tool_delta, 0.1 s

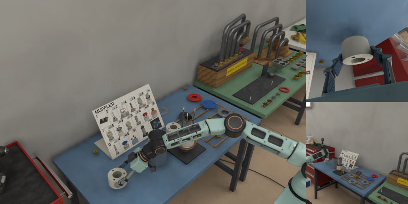R -174 1064 905, -69 72 -4, 5 0 -100, 88. Base. Camera 1144, 0 57 82, 100 0 0

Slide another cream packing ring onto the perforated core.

R485485452500500500499 B500500500
